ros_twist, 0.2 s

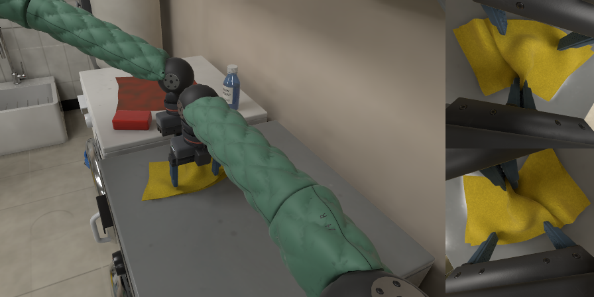R 635 404 28, 0 14 -99, 100 1 0, 96. L 637 496 31, 1 -14 -99, -100 -3 0, 4. Camera 409 -194 560, 36 73 -58, 90 -43 3

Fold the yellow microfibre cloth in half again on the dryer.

right_twist: {linear: {x: 0.000, y: 0.038, z: -0.026}, angular: {x: 0.00, y: 0.00, z: 0.00}}
right_gripper: {position: 0.096}
left_twist: {linear: {x: 0.000, y: 0.000, z: 0.000}, angular: {x: 0.00, y: 0.00, z: 0.00}}
left_gripper: {position: 0.000}
